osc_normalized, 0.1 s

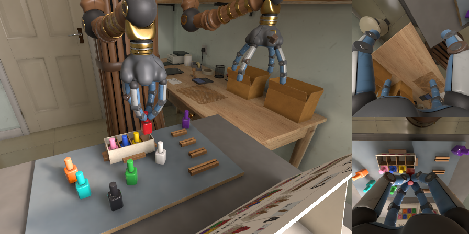R 543 -268 158, 0 0 -100, 82 57 0, 11, tips 0 -15 179, 15 0 178, 0 15 179, -15 0 179. L 599 222 217, 0 -1 -100, 0 -100 1, 195, tips 0 110 179, 110 0 179, 0 -110 179, -110 0 179. Camera 1020 -528 445, -68 54 -49, 61 79 2

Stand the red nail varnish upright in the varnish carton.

[0.000, -0.001, -0.016, 0.000, 0.000, 0.000, 1.00, 0.000, 0.000, 0.000, 0.000, 0.000, 0.000, 0.000, 0.000, 0.000, 0.000, 0.000, 0.000, 0.000, 0.000, 0.000, 0.000, 0.000, 0.000, -1.00, 0.000, 0.000, 0.000, 0.000, 0.000, 0.000, 0.000, 0.000, 0.000, 0.000, 0.000, 0.000]
